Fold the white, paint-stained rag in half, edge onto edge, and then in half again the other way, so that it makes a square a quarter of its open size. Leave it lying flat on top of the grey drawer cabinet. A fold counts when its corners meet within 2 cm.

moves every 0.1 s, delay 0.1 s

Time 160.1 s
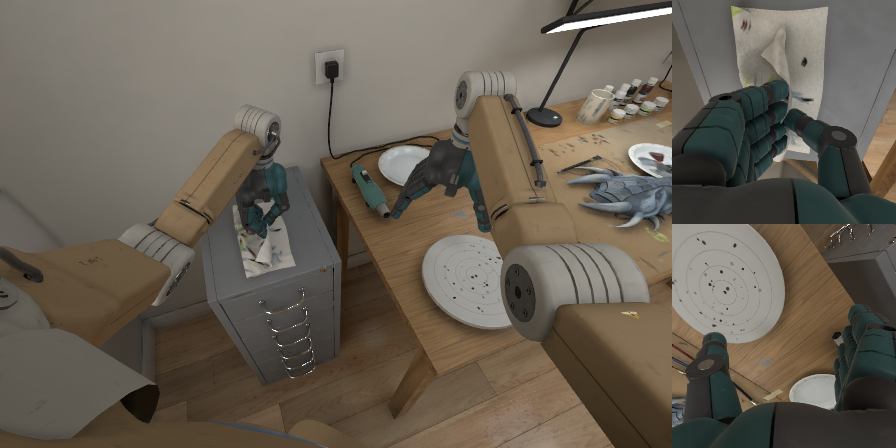C549 R558629372500600500410500543156t500404681i543593684m514593684r486593684l457593684e557574289 L451656391487599495594514532000t500514681i543495684m514495684r486495684l457495684e426602318

hold
hold
hold
hold
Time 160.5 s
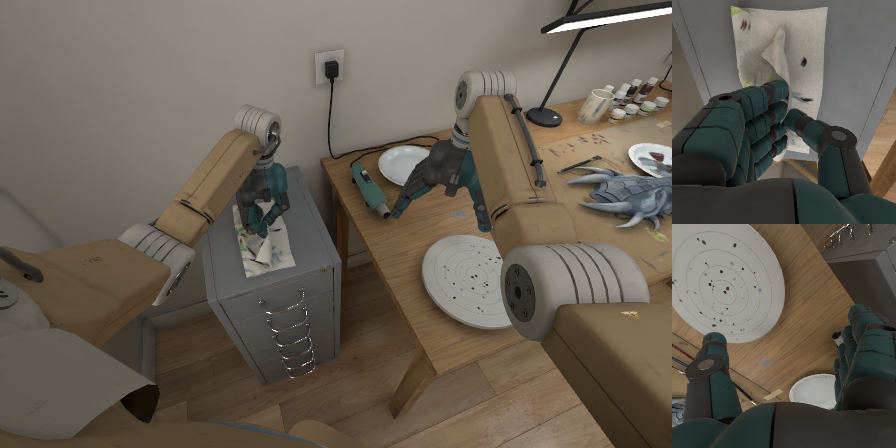C549 R558629372500600500410500543156t500404681i543593684m514593684r486593684l457593684e557575289 L451656391487599495594514532000t500514681i543495684m514495684r486495684l457495684e426602318

hold
hold
hold
hold
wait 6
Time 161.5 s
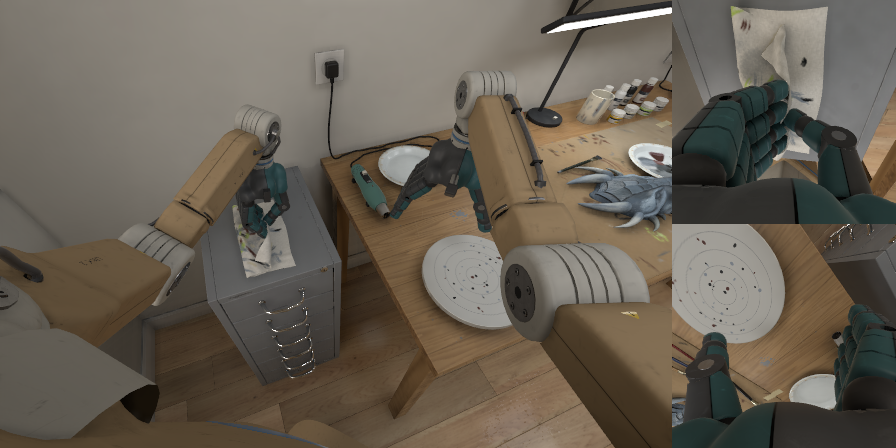C549 R558629372500600500410500543156t500404681i543593684m514593684r486593684l457593684e557575289 L451656391487599495594514532000t500514681i543495684m514495684r486495684l457495684e426602318

hold
hold
hold
hold
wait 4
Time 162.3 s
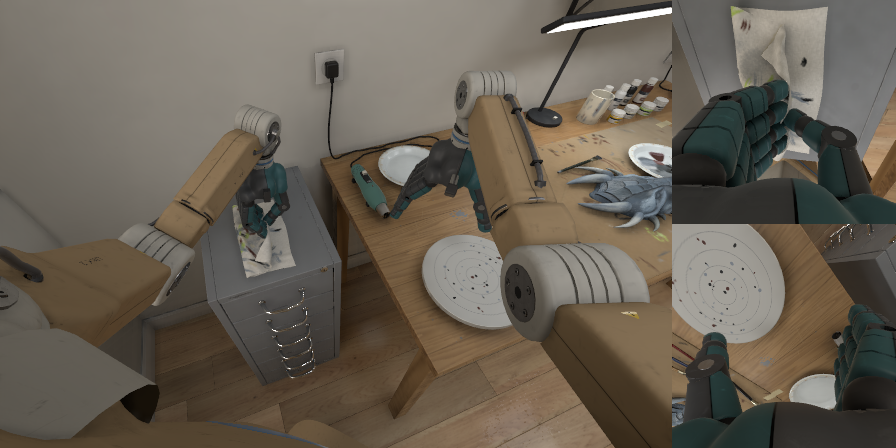C549 R558629372500600500410500543156t500404681i543593684m514593684r486593684l457593684e557575289 L451656391487599495594514532000t500513681i543495684m514495684r486495684l457495684e426602318

hold
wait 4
L505502501500500501500
L509507504
L511511504501500502500
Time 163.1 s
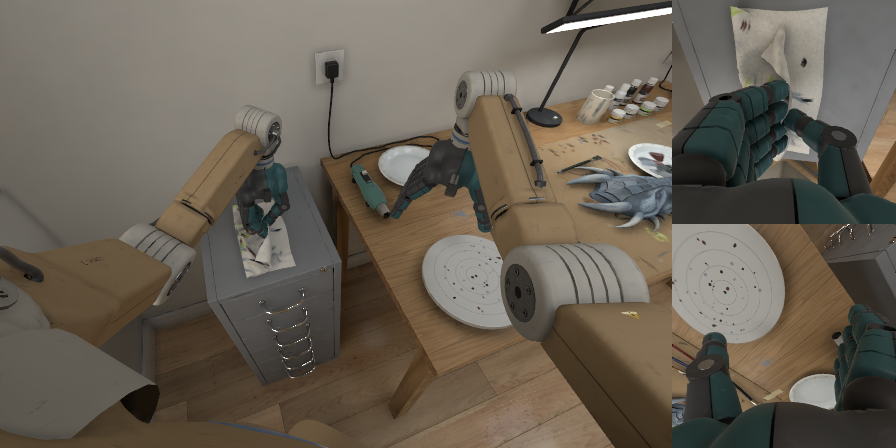C549 R558629372500600500410500543156t500404681i543593684m514593684r486593684l457593684e557575289 L453658392487599495594514532000t500513681i543495684m514495684r486495684l457495684e429602319

L509513504501500502500
L508512502500500502500
L505509500
L503504498
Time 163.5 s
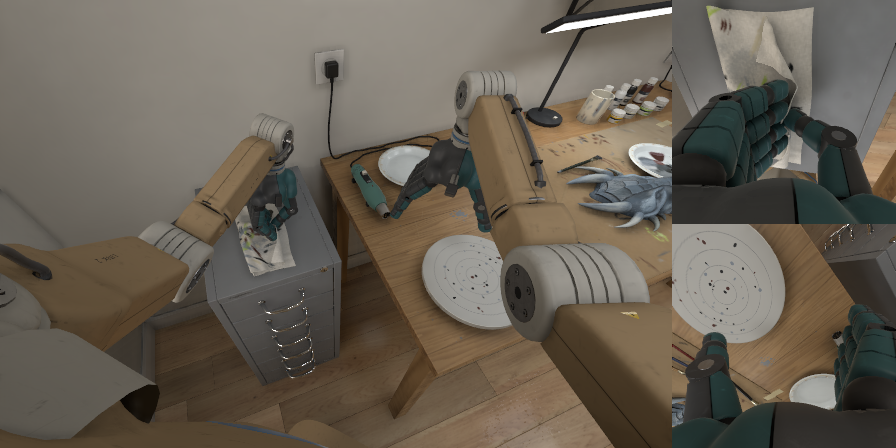C549 R558629372500600500410500543156t500404681i543593684m514593684r486593684l457593684e557575289 L456663394484599495593517532000t500513681i543495684m514495684r486495684l457495684e435602320

hold
hold
hold
hold
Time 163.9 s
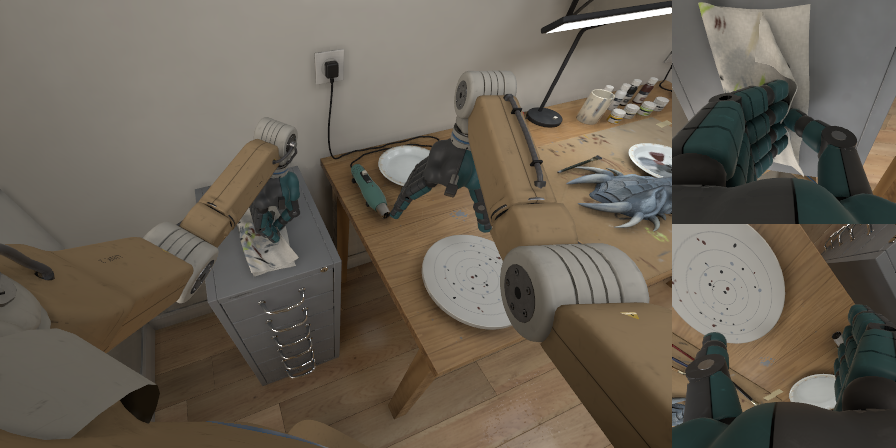C549 R558629372500600500410500543156t500404681i543593684m514593684r486593684l457593684e557575289 L456664394484599495593517532000t500513681i543495684m514495684r486495684l457495684e435603320

hold
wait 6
L500498499
hold
hold
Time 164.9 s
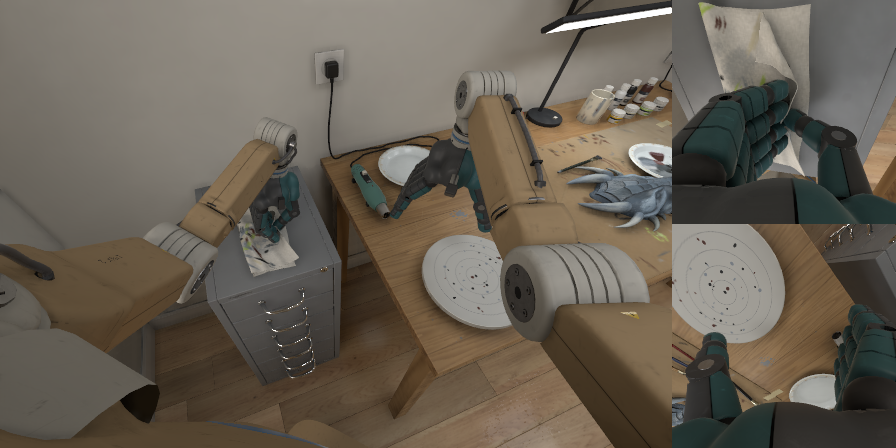C549 R558629372500600500410500543156t500404681i543593684m514593684r486593684l457593684e557575289 L456664394484599495593517533000t500513681i543495684m514495684r486495684l457495684e435602320

hold
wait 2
L500498498
hold
hold
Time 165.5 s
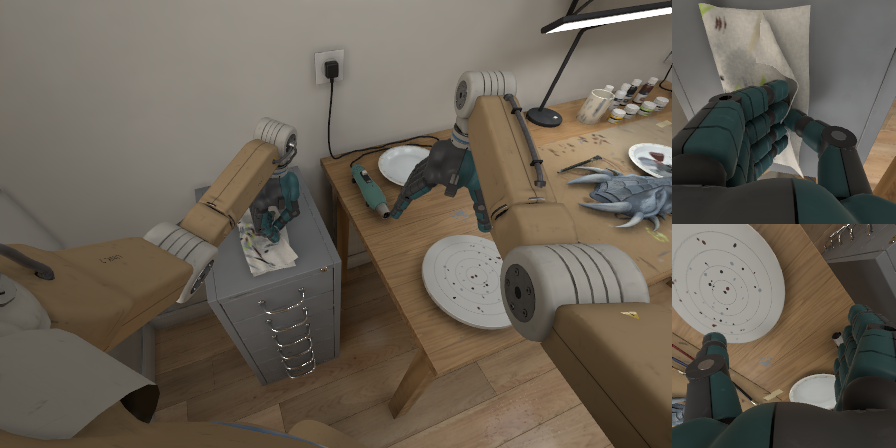C549 R558629372500600500410500543156t500404681i543593684m514593684r486593684l457593684e557575289 L456664394484599495593517532000t500513681i543495684m514495684r486495684l457495684e435603320

hold
hold
hold
hold
hold
